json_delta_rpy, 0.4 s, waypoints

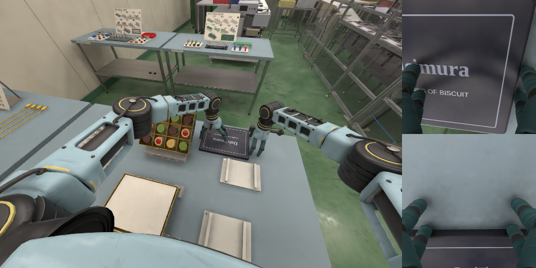R 589 -143 865, 0 0 -100, -100 -2 0, 100, tips 19 -58 131, 19 58 131, -19 58 131, -19 -58 131. L 584 71 873, 0 -13 -99, -2 99 -13, 112, tips 18 68 130, 19 -66 131, -19 -66 131, -19 68 130. Base. Head 15 50. Camera 130 20 1429, 62 17 -77, 26 -97 0

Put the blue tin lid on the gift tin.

{"right": {"position": {"x": -8.4, "y": -11.7, "z": 54.8}, "rotation": {"roll": 0.1, "pitch": 0.0, "yaw": 0.0}, "thumb": {"thumb_x": 0.0, "thumb_y": -0.2, "thumb_z": 0.0}, "index": {"index_x": 0.0, "index_y": -0.4, "index_z": -0.1}, "middle": {"middle_x": 0.0, "middle_y": 0.3, "middle_z": -0.1}, "ring": {"ring_x": 0.0, "ring_y": -0.4, "ring_z": -0.1}}, "left": {"position": {"x": -8.2, "y": -17.6, "z": 55.2}, "rotation": {"roll": -0.1, "pitch": -0.1, "yaw": 0.0}, "grip": 0.93, "thumb": {"thumb_x": 1.0, "thumb_y": -2.1, "thumb_z": 0.6}, "index": {"index_x": 0.0, "index_y": 0.1, "index_z": 0.1}, "middle": {"middle_x": 0.0, "middle_y": 0.3, "middle_z": 0.3}, "ring": {"ring_x": 0.0, "ring_y": -2.2, "ring_z": 0.6}}, "base": {"forward": 0.1, "left": 0.0, "turn_left": 0.0}}
